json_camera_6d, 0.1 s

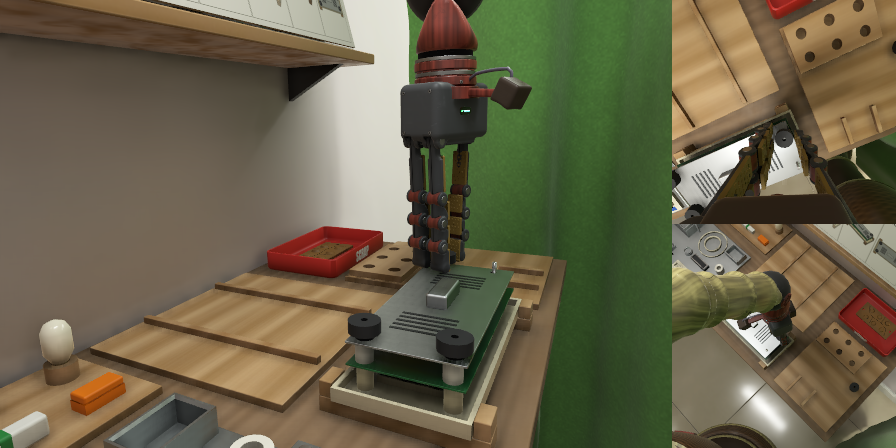R 123 26 545, 4 98 22, 76 -17 62, 32. Camera 1056, -3 -97 -22
{"arm": {"position": [0.123, 0.026, 0.545], "rotation": [-0.645, -0.141, 0.751, 0.763, -0.172, 0.623], "gripper": 0.032}}

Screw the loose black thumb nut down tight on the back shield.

{"arm": {"position": [0.122, 0.026, 0.545], "rotation": [-0.949, -0.032, 0.313, 0.312, -0.223, 0.924], "gripper": 0.033}}
